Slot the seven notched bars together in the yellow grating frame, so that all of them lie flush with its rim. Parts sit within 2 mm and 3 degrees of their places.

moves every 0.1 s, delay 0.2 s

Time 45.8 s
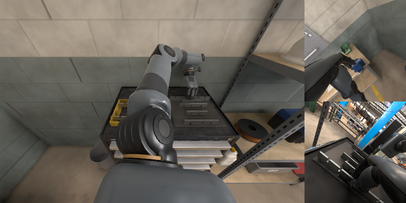C539 R565601388501600490505490401002t516537624i524556625m506555625r487540567e509530351 L388524250500600500599500489096t517513622i529394623m506393625r482393621e422511165 E415539

Rt506537480i498481491m500483489
Rt506535481r500500497
Rr500500497
Ri498481491r500500497
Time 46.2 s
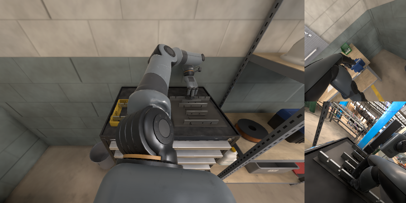C539 R565601388501600490505490401000t516540623i524555624m506554624r487540564e509530351 L388524250500600500599500489096t517513622i529394623m506393625r482393621e422511165 E415539

R500495499r500500497
R500489499
R499482499r500501497
R495477498
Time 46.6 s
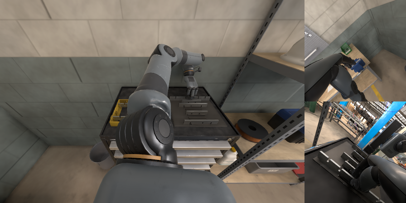C539 R565600388501600490505490401000t516540623i524555624m506554624r487540560e509530351 L388524250500600500599500489096t517513622i529394623m506393625r482393621e422511165 E415539

R486474494
R475474489r500501499
R463479485
R454486481499501500500
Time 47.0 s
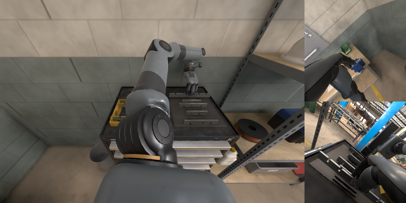C539 R562592387501600491505491401000t516540623i524555624m506554624r487541558e504525350 L388524250500600500599500489096t517513622i529394623m506393625r482393621e422511165 E415539

R445492478
R439497476
R436499474
R434499473498500500500
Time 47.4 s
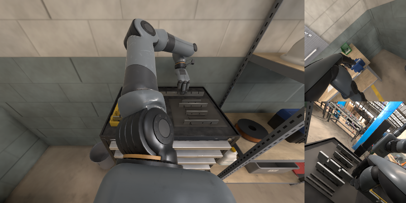C539 R543586380501600490504490401000t516540623i524555624m506554624r487542557e488511344 L388524250500600500599500489096t517513622i529394623m506393625r482393621e422511165 E415539

R433498473
R434499473e473481469
R438499474499501501500e478484470
R443499477498501501500e481488473
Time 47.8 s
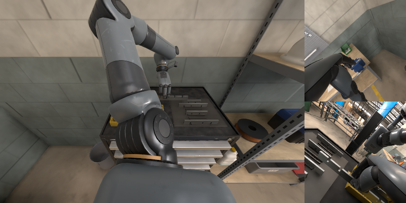C539 R515586369502599489504489401000t516540623i524555624m506554624r487542557e471500332 L388524250500600500599500489096t517513622i529394623m506393625r482393621e422511165 E415539

R450500480
R458502483
R470504488 L500500500
R481506493
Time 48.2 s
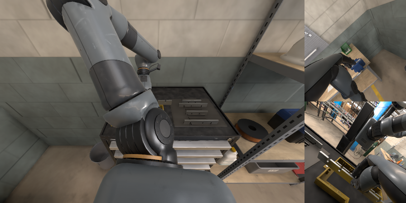C539 R491586359502599488504488401000t516540623i524555624m506554624r487542557e462495320 L388524250500600500599500489096t517513622i529394623m506393625r482393621e422511165 E415539

R491507497
R498507499
R500505500
R500503500
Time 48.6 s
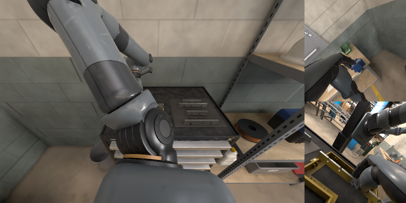C539 R481589355502599488504488401000t516540623i524555624m506554624r487542557e459494317 L388524250500600500599500489096t517513622i529394623m506393625r482393621e422511165 E415539

hold
hold
hold
R500500499502500500500
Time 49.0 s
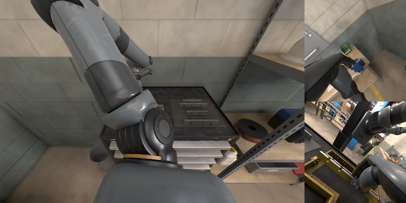C539 R481591355501599487504487401000t516540623i524555624m506554624r487542557e459495318 L388524250500600500599500489096t517513622i529394623m506393625r482393621e422511165 E415539

R500502498504499501500
R500503498505499502500
R500504499
R501504499
R501504500
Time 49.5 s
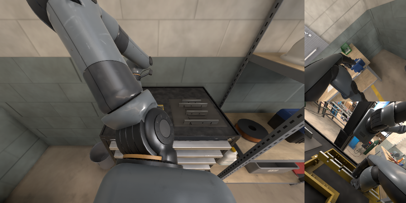C539 R481592355500600492505492400000t516540623i524555624m506554624r487542557e459494316 L388524250500600500599500489096t517513622i529394623m506393625r482393621e422511165 E415539

R502502500
R502500500500500499500
R500500499
R500502499501500499500
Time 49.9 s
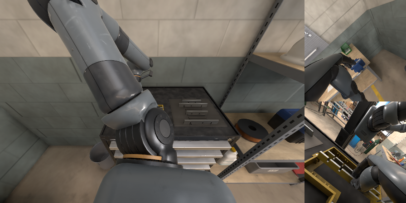C539 R481594355500600493505493400000t516540623i524555624m506554624r487542557e459494317 L388524250500600500599500489096t517513622i529394623m506393625r482393621e422511165 E415539

R500504499
R500505500
hold
hold
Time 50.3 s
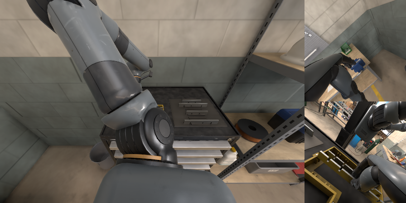C539 R481595355501600494505493400000t516540623i524555624m506554624r487542557e459495317 L388524250500600500599500489096t517513622i529394623m506393625r482393621e422511165 E415539

hold
hold
hold
R500500500
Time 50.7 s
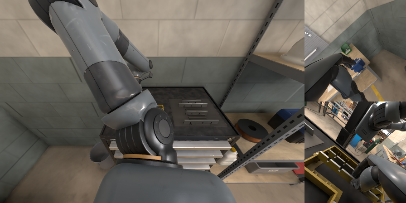C539 R481596355501600493505493400000t516540623i524555624m506554624r487542557e459495318 L388524250500600500599500489096t517513622i529394623m506393625r482393621e422511165 E415539

R500502500
R500504499499500500500
R500505499
R500505500
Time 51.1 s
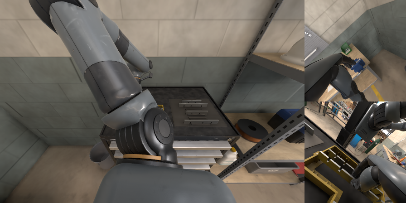C539 R481597355501600494505493400000t516540623i524555624m506554624r487542557e459496318 L388524250500600500599500489096t517513622i529394623m506393625r482393621e422511165 E415539

R500505500
R500504499
R500504499
R500503499
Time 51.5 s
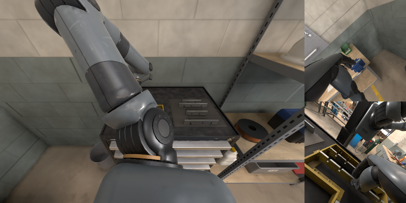C539 R481600355501600492505492400000t516540623i524555624m506554624r487542557e459497320 L388524250500600500599500489096t517513622i529394623m506393625r482393621e422511165 E415539

hold
R500500499500499500500
hold
Rt506532484r500501499
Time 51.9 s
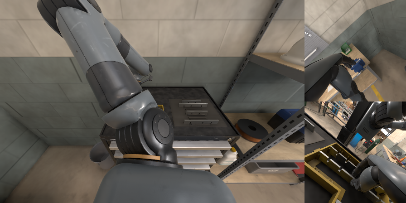C539 R481601355501600493504493400000t516540623i524555624m506554624r487542557e459497320 L388524250500600500599500489096t517513622i529394623m506393625r482393621e422511165 E415539

Rt503516494i499491497m500492496
Rt499500500i500501500m500500501r500499500
Rt500499500m500501500r500499501
Rt500499500i500502500m500502500
Rt500499499i500502500m500502499
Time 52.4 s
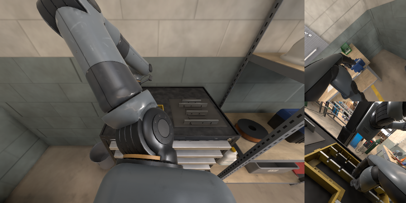C539 R481601355501600493505493400001t516538623i524556625m506555625r487542557e458497320 L388524250500600500599500489096t517513622i529394623m506393625r482393621e422511165 E415539

R500500500t500498500i500503500m500503500
Rt500498500i500502500
R500496500t500499500m500502500
R500490500t500499500r500499502
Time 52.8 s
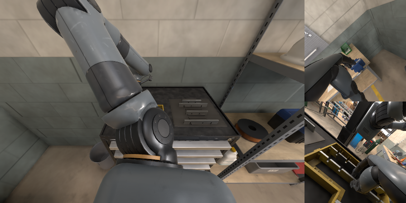C539 R481601355501600493505493400006t516536623i525559625m506558624r487542557e459497320 L388524250500600500599500489096t517513622i529394623m506393625r482393621e422511165 E415539

R505483499m500501500r500499505
R514477497t501499500r500498506e505490491
R528476494499500500500i500501500r500499506e508490493
R543481491498500500500r500500504e510492499
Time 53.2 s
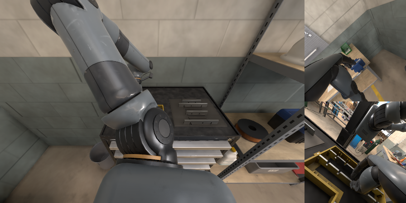C539 R483596355501600493505493400008t516535623i525560625m506559624r487541561e459496318 L388524250500600500599500489096t517513622i529394623m506393625r482393621e422511165 E415539

R556488488497501500500r500500503e512496506
R565496486497501500500e516500514
R573500484497500500500r500500501
R577500484497500499500
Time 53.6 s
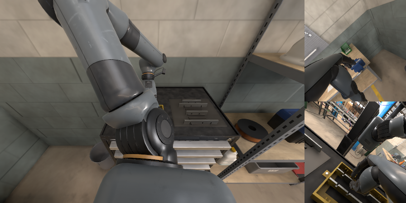C539 R502589351500600490504490401009t517534623i525560625m506560624r487540566e463492318 L388524250500600500599500489096t517513622i529394623m506393625r482393621e422511165 E415539

R577501483497500499500
R576503484497499499500
R569506485498499499500
R560508487498500499500
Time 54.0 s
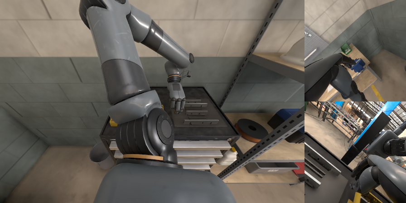C539 R535589343500599486504486401009t517534623i525560625m506560624r487540567e473495328 L388524250500600500599500489096t517513622i529394623m506393625r482393621e422511165 E415539

R546509490
R531510494499500499500
R517509497
R507506499
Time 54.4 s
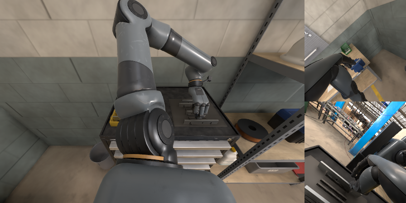C539 R558592337499599483504483402009t517534623i525560625m506560624r487540567e485503339 L388524250500600500599500489096t517513622i529394623m506393625r482393621e422511165 E415539

R501503500500499499500
R500502500
hold
hold
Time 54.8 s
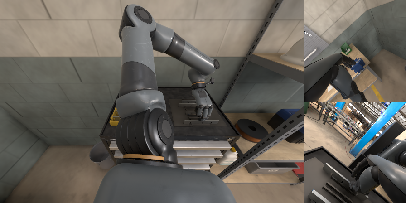C539 R561595337500598483504483402009t517534623i525560625m506560624r487540567e488505341 L388524250500600500599500489096t517513622i529394623m506393625r482393621e422511165 E415539

hold
R500501500
R500503500
R500505500
R500506500
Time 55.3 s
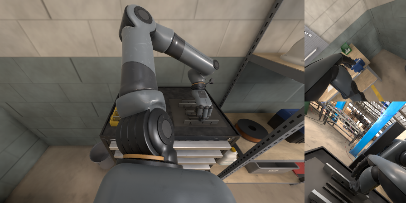C539 R561595337500598483504483402009t517534623i525560625m506560624r487540567e488506341 L388524250500600500599500489096t517513622i529394623m506393625r482393621e422511165 E415539

R501506500
R501506500
R500506500
R500505500
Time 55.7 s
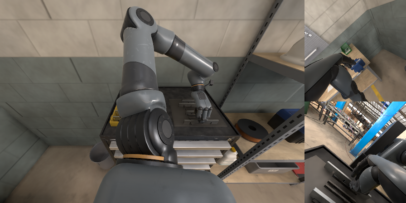C539 R561598337500598483504483402009t517534623i525560625m506560624r487540567e489506342 L388524250500600500599500489096t517513622i529394623m506393625r482393621e422511165 E415539

R500505500
R500504500
hold
hold
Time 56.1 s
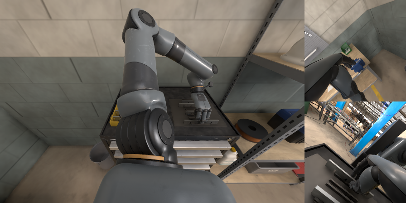C539 R561600337500598483504483402009t517534623i525560625m506560624r487540567e490507343 L388524250500600500599500489096t517513622i529394623m506393625r482393621e422511165 E415539

R500501499i500499500m500499500
Rt500504500i500495500m500495500
R500501500
Ri499495500m500495500
Rt500499500i499494500
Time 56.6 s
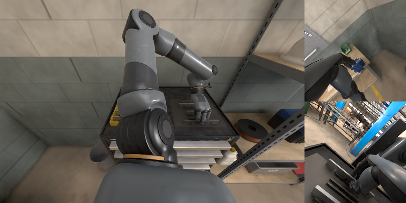C539 R561601337500598483504483402007t517535623i525559625m506558625r487540567e490507343 L388524250500600500599500489096t517513622i529394623m506393625r482393621e422511165 E415539

Rt501512496i499493497m500494497r500500499
Rt503526489i499488494m500489493r500500497
Rt505537481i499484491m500485491
Rt505534482m500485491r500500497
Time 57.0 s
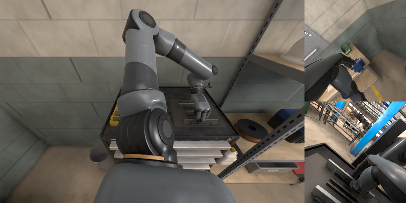C539 R561601337500598483504483402001t517536623i524554625m506554624r487540566e490508343 L388524250500600500599500489096t517513622i529394623m506393625r482393621e422511165 E415539

Rt506534482i499482491m500484491r500500497
R500495499r500500497
R499489499r500500497
R498483500500501500500
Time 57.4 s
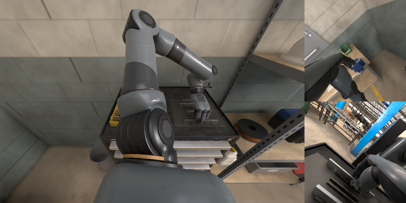C539 R561601337500598483505483402000t517539622i524555624m506554624r487540562e490508343 L388524250500600500599500489096t517513622i529394623m506393625r482393621e422511165 E415539

R495478501500503500500r500501497
R486475504500508500500
R475475506500513500500
R463481510501519499500r500501499
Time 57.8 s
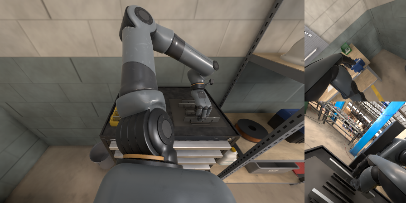C539 R560595337500598483503483402000t517539623i524555624m506554624r487540559e488505341 L388524250500600500599500489096t517513622i529394623m506393625r482393621e422511165 E415539

R452488512501525499500
R444493514501530499500e489492490
R438497516501533500500
R433500517500535500500
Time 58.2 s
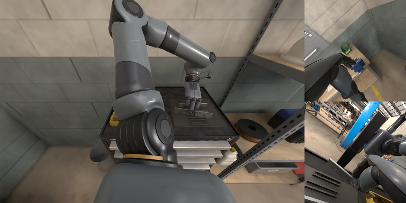C539 R545586341497599484476484404000t517539623i524555624m506554624r487542557e482502337 L388524250500600500599500489096t517513622i529394623m506393625r482393621e422511165 E415539

R430500518500537500500
R429500518500537500500
R430499517501537500500
R435499516501535499500
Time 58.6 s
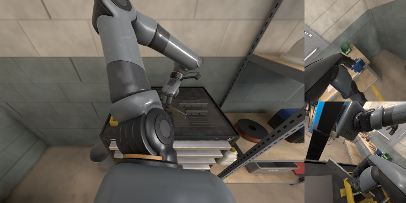C539 R517586349492599488432486428000t517539623i524555624m506554624r487542557e474498332 L388523250500600500599500489096t517513622i529394623m506393625r482393621e422511165 E415539

R440500514500532500500
R448501512500528501500e480492474
R457501510500524500500e484493475
R469502508500517500500
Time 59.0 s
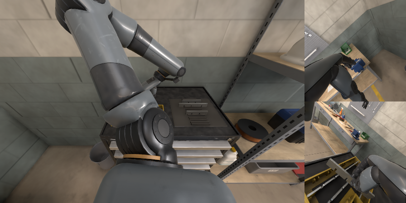C539 R489586357489599493405488470000t517539623i524555624m506554624r487542557e462496321 L388524250500600500599500489096t517513622i529394623m506393625r482393621e422511165 E415539

R480504505500511501500
R490505502
R497505501501502500500
R500504500
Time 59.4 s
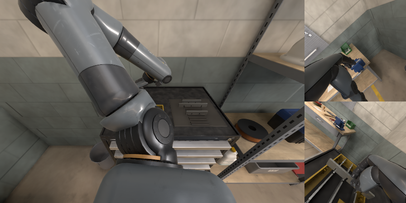C539 R475587360488599496401488496000t517539623i524555624m506554624r487542557e457494314 L388524250500600500599500489096t517513622i529394623m506393625r482393621e422511165 E415539

hold
R500500499
hold
hold
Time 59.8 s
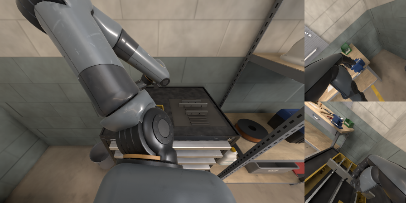C539 R474589360488599497401488497000t517539623i524555624m506554624r487542557e456494314 L388524250500600500599500489096t517513622i529394623m506393625r482393621e422511165 E415539

R500500500
R500502499501499499500
R499504498503498498500
R499504498504498498500
R499504498504498498500
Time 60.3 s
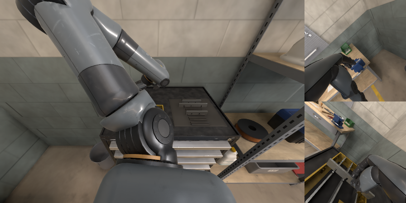C539 R474590360489599498401489496000t517539623i524555624m506554624r487542557e456494314 L388524250500600500599500489096t517513622i529394623m506393625r482393621e422511165 E415539

R499505499503498498500
R500505499
R500504499
R500503499
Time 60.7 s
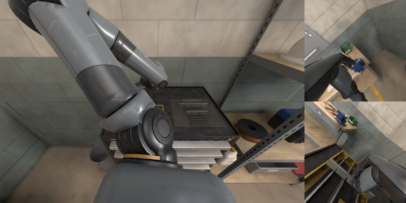C539 R473593360492600503401492493000t517539623i524555624m506554624r487542557e455495312 L388524250500600500599500489096t517513622i529394623m506393625r482393621e422511165 E415539

R500501498
R501501498498500500500
R500503500497500500500
R500505501497500500500
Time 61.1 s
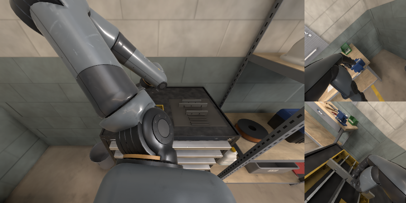C539 R473594359492600502401492493000t517539623i524555624m506554624r487542557e455495313 L388524250500600500599500489096t517513622i529394623m506393625r482393621e422511165 E415539

R500505501
R500504500
R500504499
R500505499
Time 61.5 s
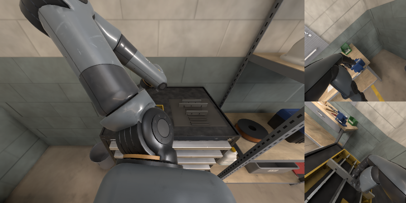C539 R473596360492600499401492493000t517539623i524555624m506554624r487542557e456496315 L388524250500600500599500489096t517513622i529394623m506393625r482393621e422511165 E415539

R500505500
R500505500
R500504500
R500504500
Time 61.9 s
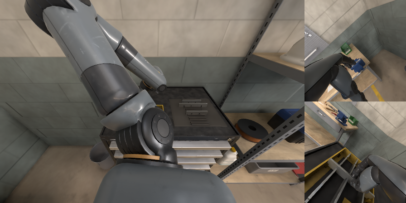C539 R473599360492600499401492493000t517539623i524555624m506554624r487542557e456496317 L388524250500600500599500489096t517513622i529394623m506393625r482393621e422511165 E415539

R500505500
R500504499
hold
hold
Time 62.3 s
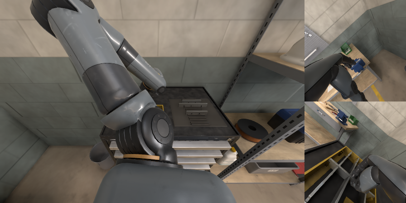C539 R473601360492600499401492493000t517539623i524555624m506554624r487542557e457497318 L388524250500600500599500489096t517513622i529394623m506393625r482393621e422511165 E415539

R500501500t503518493i499490496m500491496
R500500500t500501500i500499500m500499500
Rt500499500i500501500m500501500
Rt500499500i500502500m500502500
Rt500499499i500502499m500502499
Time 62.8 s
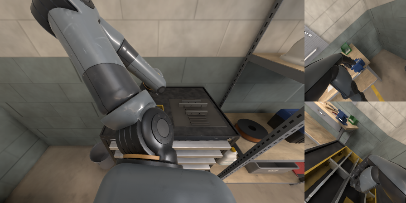C539 R473601360492600499401492493001t517538623i524556625m506554625r487542557e457497319 L388524250500600500599500489096t517513622i529394623m506393625r482393621e422511165 E415539

Rt500498500i500503500m500503500
R500499500t500498500i500503500
R500494500
R502487500i500502500
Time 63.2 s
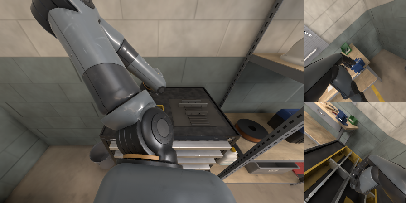C539 R473601360492600499401492493006t517536623i525558624m506557624r487542557e457497318 L388524250500600500599500489096t517513622i529394623m506393625r482393621e422511165 E415539

R509480500500504501500i500501500
R519476502500509501500m500501500r500499504
R534479503500515501500t500499500m500502500r500498506
R548484504500521501500r500498506
